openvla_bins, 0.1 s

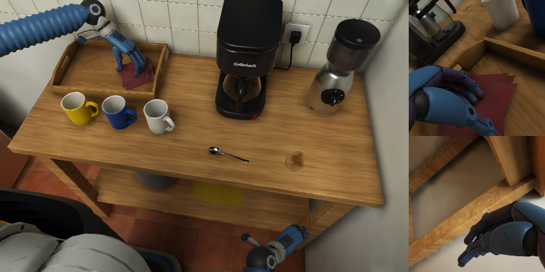R 313 367 1010, 41 37 83, 70 -72 -2, 15, tips 15 27 144, 23 56 142, 6 56 142, -11 57 138. L -304 -257 1117, -3 65 76, -95 -26 19, 64, tips 14 -2 143, 23 -81 142, 6 -80 142, -10 -82 137. Camera 1667, -2 -55 -84

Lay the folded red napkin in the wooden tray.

128 128 128 128 128 128 32 128 128 128 128 128 128 128 128 128 128 128 128 129 128 128 128 128 128 184 128 130 128 128 127 128 128 125 128 128 127 128
